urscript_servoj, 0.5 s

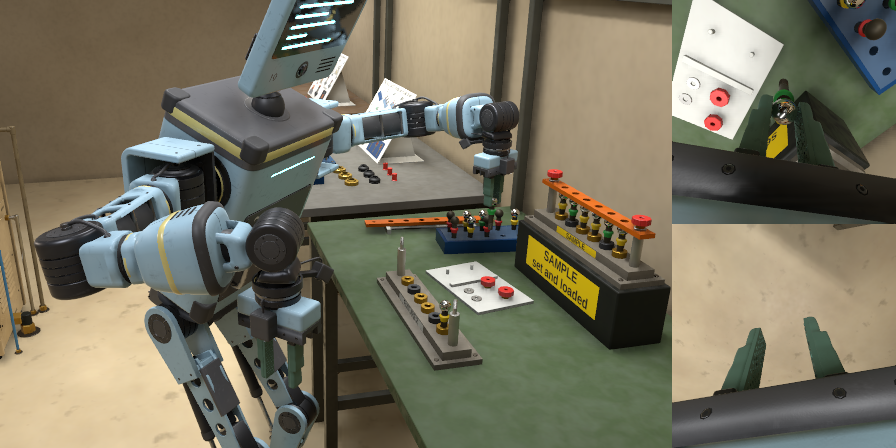R joints 112 79 -79 101 -88 100 -65, 436 -486 181, 0 1 -100, 100 -6 0, 38. L joints 113 67 -79 101 92 -101 12, 477 406 184, 0 1 -100, 38 93 1, 23. Torso joints 441. Base. Camera 913 -1187 731, -45 82 -36, 88 48 0
servoj([1.9580, 1.3822, -1.3727, 1.7642, -1.5301, 1.7534, -1.1277]) # right
rq_move(167) # right
servoj([1.9685, 1.1687, -1.3749, 1.7598, 1.5979, -1.7709, 0.2059]) # left
rq_move(202) # left
set_torso([0.441])
set_base([0.000, 0.000, 0.0000])

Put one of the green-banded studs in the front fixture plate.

servoj([1.9604, 1.3833, -1.3707, 1.7650, -1.5290, 1.7554, -1.1279]) # right
servoj([1.9825, 0.9363, -1.4246, 1.8632, 1.6210, -1.7299, 0.3980]) # left
rq_move(255) # left
set_base([0.000, 0.000, 0.0004])
